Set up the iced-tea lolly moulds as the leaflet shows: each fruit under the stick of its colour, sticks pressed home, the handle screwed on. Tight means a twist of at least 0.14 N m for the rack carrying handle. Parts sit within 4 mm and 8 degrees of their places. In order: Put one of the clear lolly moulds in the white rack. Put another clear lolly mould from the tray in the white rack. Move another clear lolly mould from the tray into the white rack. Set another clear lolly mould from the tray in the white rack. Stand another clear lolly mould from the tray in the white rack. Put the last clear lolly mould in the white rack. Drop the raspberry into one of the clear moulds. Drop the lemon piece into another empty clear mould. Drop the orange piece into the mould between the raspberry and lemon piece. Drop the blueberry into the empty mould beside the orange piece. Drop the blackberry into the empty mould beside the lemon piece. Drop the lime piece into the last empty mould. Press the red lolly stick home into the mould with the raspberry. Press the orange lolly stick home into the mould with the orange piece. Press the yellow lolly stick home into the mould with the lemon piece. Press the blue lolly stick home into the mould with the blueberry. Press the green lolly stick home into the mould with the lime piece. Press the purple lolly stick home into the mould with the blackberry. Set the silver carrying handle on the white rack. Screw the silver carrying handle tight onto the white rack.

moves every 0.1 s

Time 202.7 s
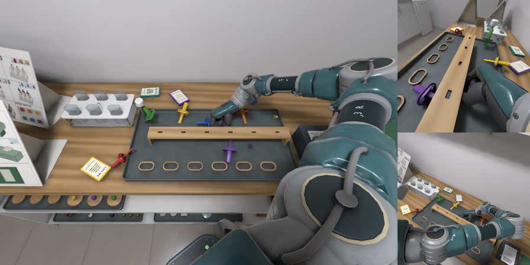C555 R518645350494588453400498509003t517533625i516558625m506544571r490540563l479539557e585559319 E466554

hold
Rm500500497r500500497l500501498
hold
R499500498
R499497499m500500498r500501499l500501499
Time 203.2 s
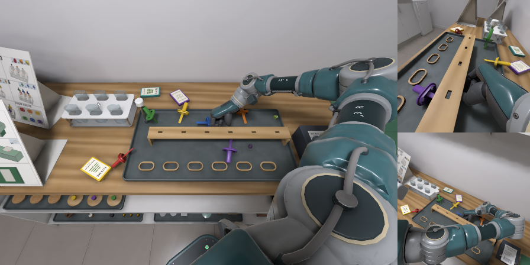C555 R518645350494588453400498509003t517533625i516558625m506544568r490540560l479540554e585559319 E466554

R500494500
R501492501t500506499i500496499m500500499
R501491502m500500501l500500501
R500491503r500500501
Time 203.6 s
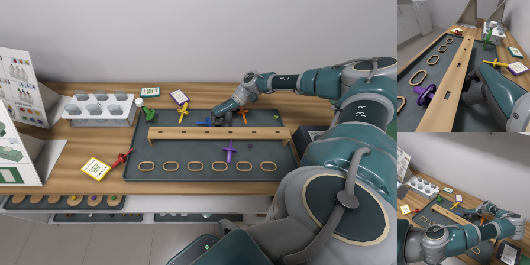C555 R519642351494588453400498509003t515534625i516559625m506544566r490541559l479541554e586559318 E466554

R500491504t502505499
R500491504
R500491504
R500492503
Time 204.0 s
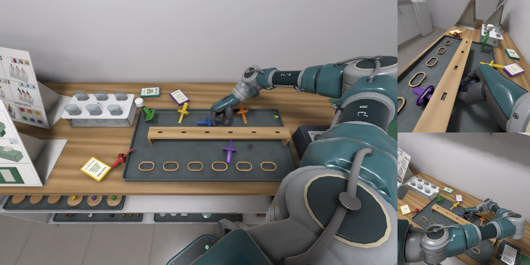C555 R519639353494588453400498509003t516534625i516559626m506544567r490541560l478541554e586558318 E466554

R500492503
R501492503
R500493502
R500495501
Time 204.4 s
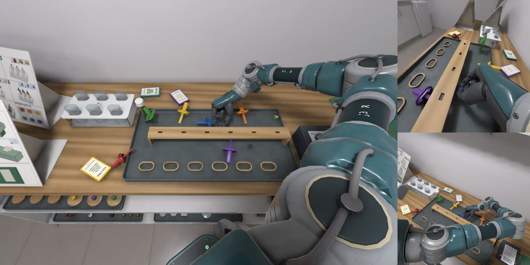C555 R519636355494588453400498509003t516534625i516559626m506544567r490541560l478541554e586558318 E466554

hold
hold
hold
R500490503
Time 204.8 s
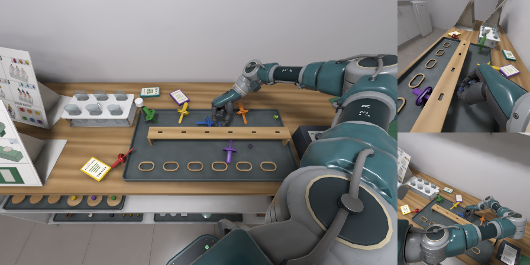C555 R519635355494588453400498509003t516534625i516559626m506544567r490541560l478541554e586557318 E466554

R500481508
R498474511502496499500
R494473510503492498500
R487476506505488497500
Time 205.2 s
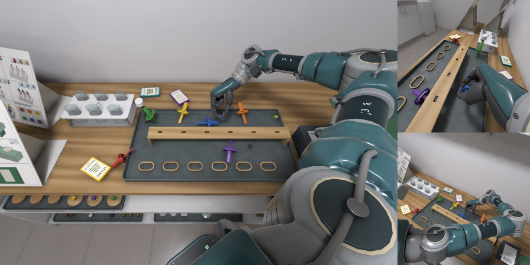C555 R518625360498589455400499502003t516534625i516559626m506544567r490541560l478541554e584556320 E466554

R483482501506484496500
R482485499507482496500
R483486499507482496500
R484486498506483496500
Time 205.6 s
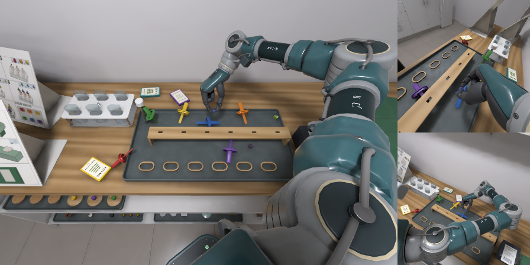C555 R511619361514593466403506477003t516534625i516559626m506544567r490541560l478541554e578554324 E466554

R484486498506483497500
R484487498507483497500
R484488499507482497500e479490511
R483491498507482498500
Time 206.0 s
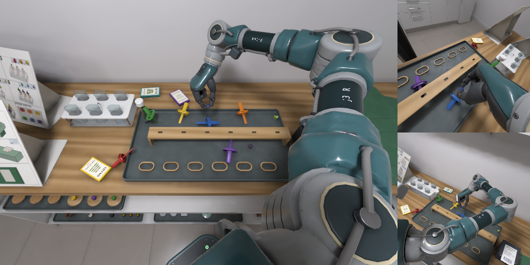C555 R504614362525595482413514452003t516534625i516559626m506544567r490541560l478541554e568550330 E466554

R483493497507483499500
R484495495507483500500
R485494495507482500500
R485494495507482500500
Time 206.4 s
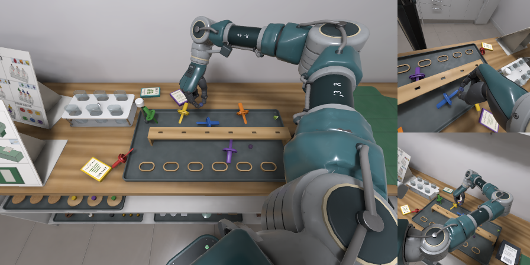C555 R499613361528596496426519435003t516534625i516559626m506544567r490541560l478541554e564549332 E466554

R485495495508483501500
R485495495508483501500
R485495494507482500500
R485495495507482500500
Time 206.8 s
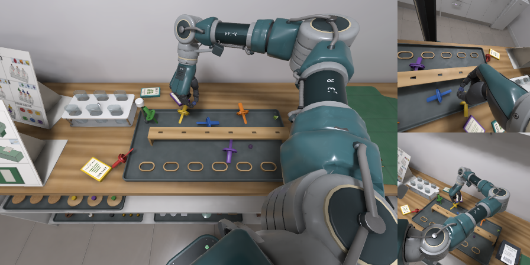C555 R493611360526596513444526421003t516534625i516559626m506544567r490541560l478541554e559547334 E466554

R486495495507483500500
R486495495507483501500
R485494495507483501500e488492503
R485494496507483500500
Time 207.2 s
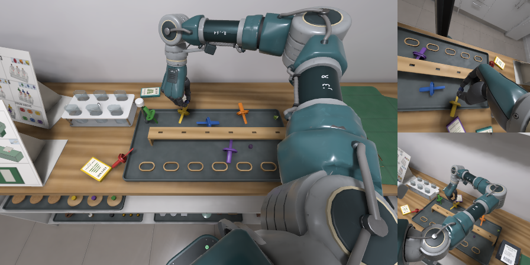C555 R487609360520594529465534413003t516534625i516559626m506544567r490541560l478541554e555545335 E466554

R485494496507482500500
R486495496507482500500
R486495496506482500500
R486496497504482500500
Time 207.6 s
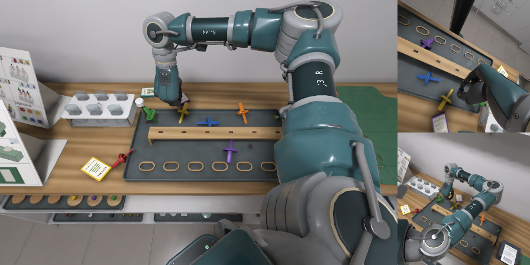C555 R481607360511590541488543410003t516534625i516559626m506544567r490541560l478541554e550542336 E466554

R486497498503482500500
R486498498502482500500
R485498498501481500500
R485498498501481499500
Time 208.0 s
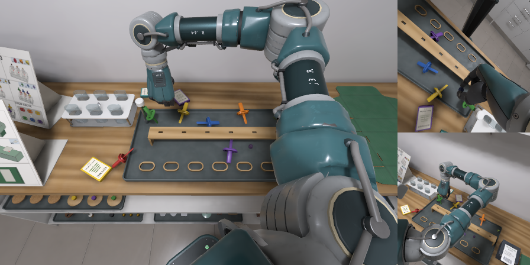C555 R474606360499589545513545411003t516534625i516559626m506544567r490541560l478541554e545542338 E466554

R485499499501481499500
R485498499502481499500
R485498499502481500500
R485497498501481500500
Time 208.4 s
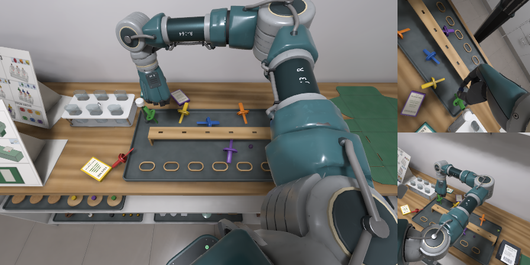C555 R467605360487589545537546419003t516534625i516559626m506544567r490541560l478541554e539541338 E466554

R486498498501481499500
R486498498502482499500
R485498498502482500500e488496500
R485497499501481500500
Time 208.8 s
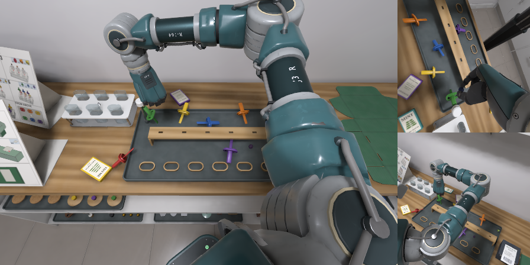C555 R461605360476588541557547433003t516534625i516559626m506544567r490541560l478541554e533541339 E466554

R485497500502481500500
R484499501502482499500
R483499501503482498500
R483500502505482497500
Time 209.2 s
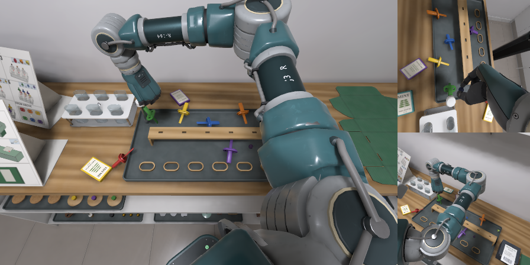C555 R454604361467587537574548452003t516534625i516559626m506544567r490541560l478541554e528540338 E466554

R483500502506482497500
R483500501505482498500
R483499501505482498500
R482499501506482497500
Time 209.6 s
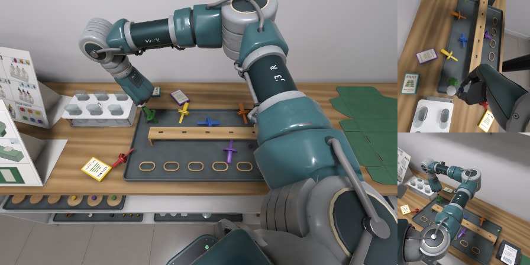C555 R447604362461586534585547477003t516534625i516559626m506544567r490541560l478541554e522539338 E466554

R482499501506482497500
R482498501505482497500
R482498502505482498500
R482499503506482498500
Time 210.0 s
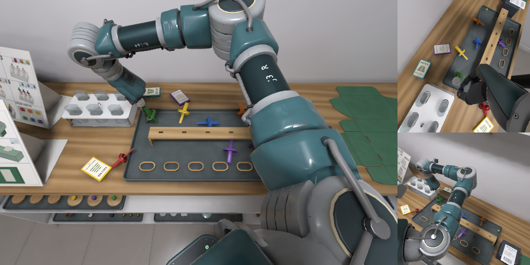C555 R439604363456585529589545504003t516534625i516559626m506544567r490541560l478541554e516538337 E466554

R482500503506482497500
R481500502506482497500
R481499502506482498500
R481499502505482498500
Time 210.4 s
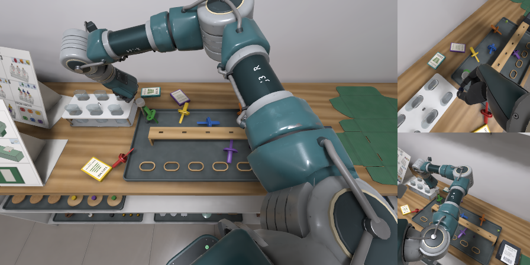C555 R431604365453585524587540530003t516534625i516559626m506544567r490541560l478541554e511538336 E466554

R482499502505482497500
R482501502505482498500
R483502502506482499500
R484503502505482499500e495500498
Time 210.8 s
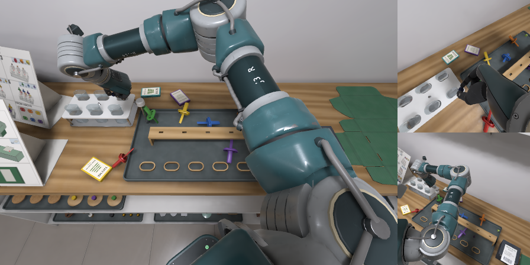C555 R424605366450585517576534555003t516534625i516559626m506544567r490541560l478541554e508538335 E466554

R483504501505482499500
R483503502505482499500
R483503501505482499500
R484504502505482500500
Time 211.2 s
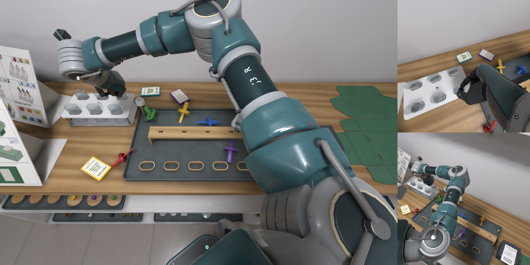C555 R416606367448585509560529575003t516534625i516559626m506544567r490541560l478541554e506538335 E466554

R484505503505482500500
R483504503505482499500
R482504502505482499500
R482504501505482499500
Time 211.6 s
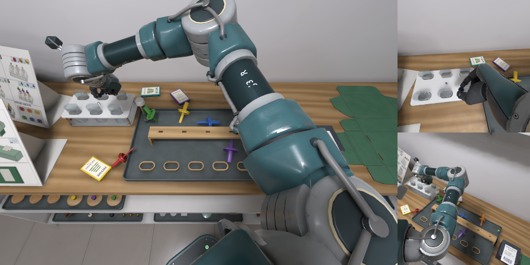C555 R409608369448585501538522590003t516534625i516559626m506544567r490541560l478541554e505540335 E466554

R483504502505482500500
R483503502505482500500
R485503501505483499500
R490502500503489499500
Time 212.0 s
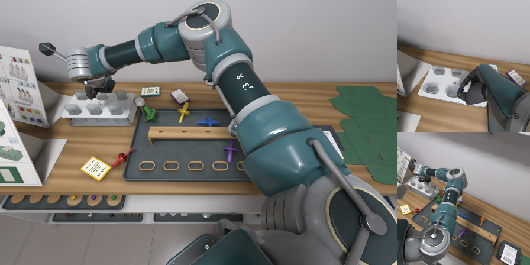C555 R403610369449586494515516598003t516534625i516559626m506544567r490541560l478541554e503542334 E466554

hold
hold
R501499498501500501500
hold
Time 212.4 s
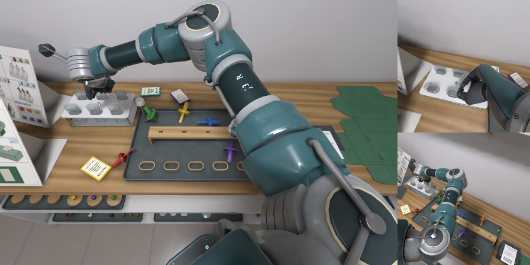C555 R403610370449586494513515598003t516534625i516559626m506544567r490541560l478541554e503543334 E466554

hold
R492501500502493499500
R485503501503485499500
R482506502504482499500
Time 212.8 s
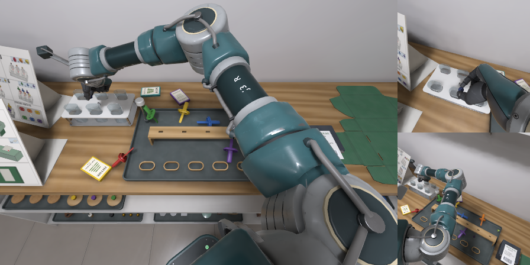C555 R399611370451587489500512599003t516534625i516559626m506544567r490541560l478541554e502544334 E466554

R484509502504484500500
R490512500503490500500
R496515498
R499511498
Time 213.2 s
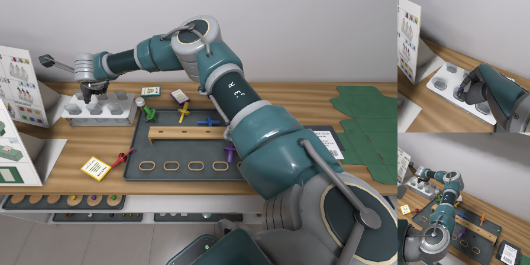C555 R395616371453587486488509599003t516534625i516559626m506544567r490541560l478541554e500549333 E466554

R500507498
R500505498
R501507498
R500506498
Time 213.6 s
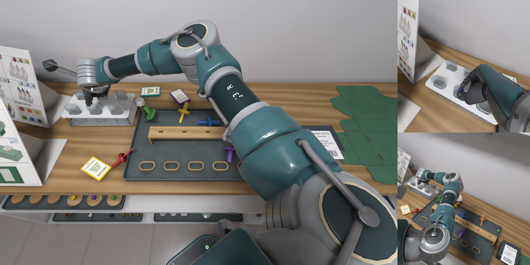C555 R395619370453587486488509599003t516534625i516559626m506544567r490541560l478541554e499550333 E466554

R500504498
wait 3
R500500498
hold
R500501498
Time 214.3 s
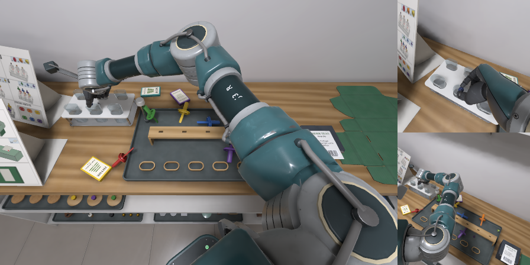C555 R395620370453587486488509599003t516534625i516559626m506544567r490541560l478541554e499551333 E466554

R500501498
R500501498
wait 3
Rt500502499i500498499
Rt500501500i500499500
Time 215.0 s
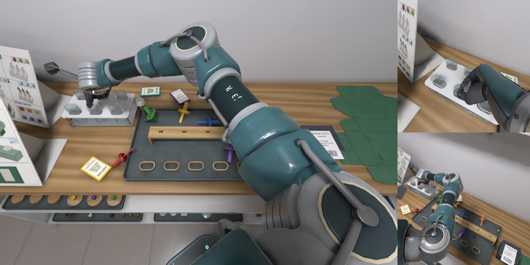C555 R395621370453587486488509599003t516534625i516559626m506544567r490541560l478541554e499551333 E466554

Rt500499500i500501500
Rt500498500i500502500
Rt500498500i500502500
Rt500497500i499503500
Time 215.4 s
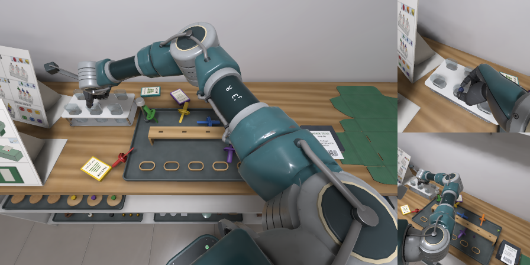C555 R395621370453587486488509599006t516532625i516561626m506544567r490541560l478541554e499551333 E466554

Rt500495500i499506500m500500502r500500502l500500502
hold
Rt499498500i500503500m500500502
Rm500500502r500500502l500500502
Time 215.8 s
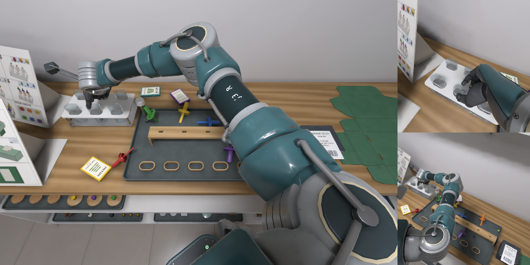C555 R395621370453587486488509599013t516527625i515566626m506544569r490541562l478541556e499551333 E466554

Rm500500502
Rm500500502r500500502
Rm500500502r500499503l501499502
Rm500500502
hold
Rm500500502
hold
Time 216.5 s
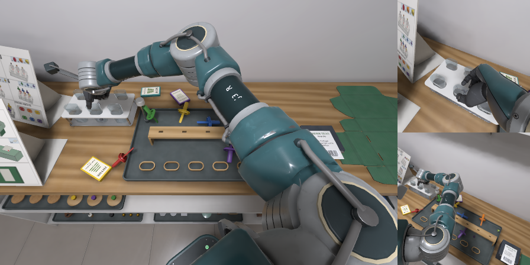C555 R395621370453587486488509599013t515527625i515566626m507544574r490540566l479540559e499551333 E466554

R501494498
R502484497
R510477495500503499500
R523478492499508498500e516479505
